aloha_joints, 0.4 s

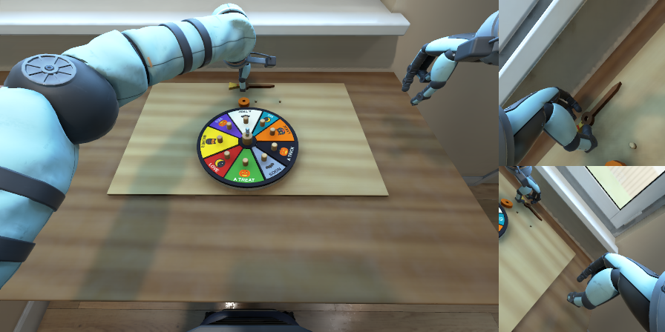R joints 137 95 -104 116 -117 73 -147, 579 -292 923, 0 1 -100, 100 0 0, 14, tips 13 21 105, 13 58 106, 5 37 62. L joints 117 24 -95 42 99 -62 66, 777 14 797, 0 0 -100, -100 5 0, 16, tips 14 -19 90, 14 -60 92, 5 -37 62. Torso joints 84. Base. Head 0 35. Camera 268 -1 1157, 55 0 -84, 0 -100 0
[2.034, 0.412, -1.657, 0.731, 1.724, -1.089, 1.148, 0.20, 0.014, -0.019, 0.090, 0.014, -0.060, 0.092, 0.005, -0.037, 0.062, 2.388, 1.663, -1.815, 2.029, -2.050, 1.266, -2.570, 0.17, 0.013, 0.021, 0.105, 0.013, 0.058, 0.106, 0.005, 0.037, 0.062, 0.084, 0.000, 0.000, 0.000, 0.001, 0.619]

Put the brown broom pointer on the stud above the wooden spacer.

[2.027, 0.392, -1.688, 0.704, 1.740, -1.061, 1.133, 0.21, 0.014, -0.018, 0.090, 0.014, -0.060, 0.092, 0.006, -0.037, 0.062, 2.384, 1.660, -1.817, 2.028, -2.050, 1.261, -2.567, 0.17, 0.013, 0.021, 0.105, 0.013, 0.058, 0.106, 0.005, 0.037, 0.061, 0.085, 0.000, 0.000, 0.000, 0.002, 0.620]
